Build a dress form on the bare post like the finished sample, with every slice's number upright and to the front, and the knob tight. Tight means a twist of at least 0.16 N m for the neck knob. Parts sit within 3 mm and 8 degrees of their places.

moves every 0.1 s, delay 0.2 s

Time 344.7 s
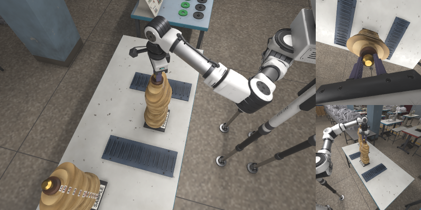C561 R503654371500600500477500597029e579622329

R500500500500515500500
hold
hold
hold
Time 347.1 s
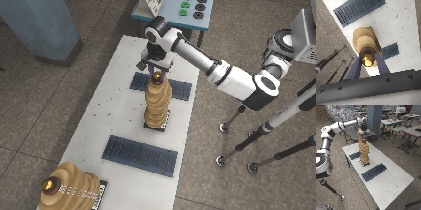C561 R503655371500600500406500534039e581617330

R501500500500444500500e502496501
R500501500500444499500
R499500501500444499500e498503500
R500499500500444500500
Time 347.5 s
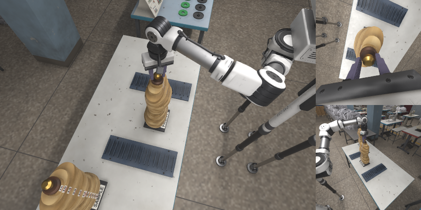C561 R503655371500600500409500458039e583613331

R500500500500444500500
R500501500500444500500e500503499
R500500500501444500500
R500500500501444500500
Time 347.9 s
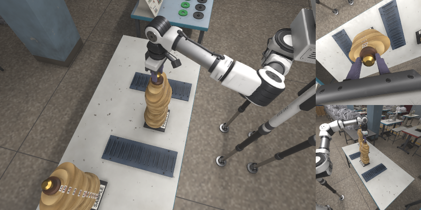C561 R504655371500600500465500406039e583612331

R500499499500444500500e500500500
R500499500500444499500
R500500500500444499500e499502500
R500501500500444500500
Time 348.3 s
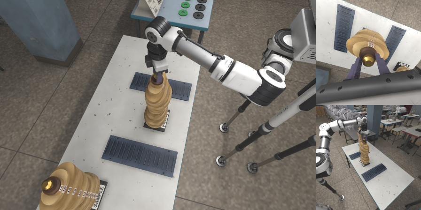C561 R504655371500600501541501409039e583613331

R500500500500445500500
R500500500500444500500e500502499
R500500500501444500500
R500501500501444500500
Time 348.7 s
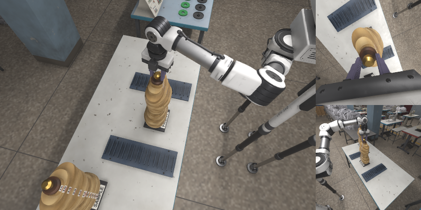C561 R504655371500600501593500463039e583612331

R500500499500451500500e500500500
R500499500500462500500
R500501501500476500500
R500500500500489500500
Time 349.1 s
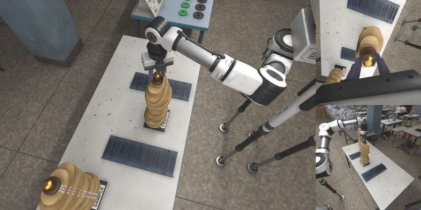C561 R504655371499600501593500536039e583612331

R500500500500497500500
hold
R500500500
R500500500500500500461
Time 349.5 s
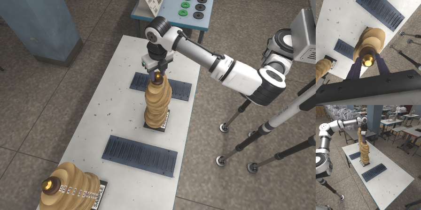C561 R504655371499600501583500556039e583612331

hold
hold
hold
hold
hold
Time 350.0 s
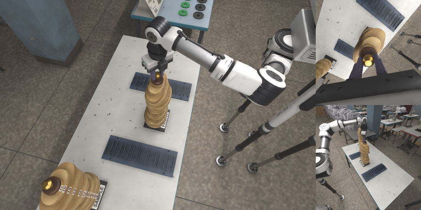C561 R503655371499600501583500556029e583612331

R500500500500502500500
R500500500500509500500
R500500500500518500500
R500500500500531500500
R500500500500542500500
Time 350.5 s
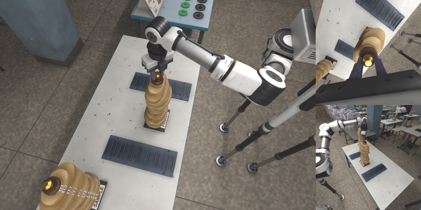C561 R504655371499600501584500554029e583613331

R500500500500548500500e495511498
R500500500500549500500
R500500500500549501500e497509498
R500500500500549501500
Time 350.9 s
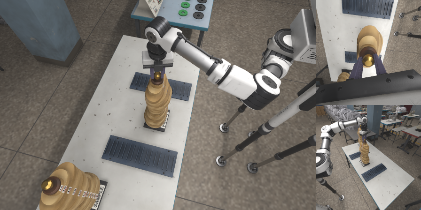C561 R504655371500600501600500502029e581617330

R500500501500549501500
R500500501500549500500e496509499
R500500501500549500500
R500500501500549501500e500499500
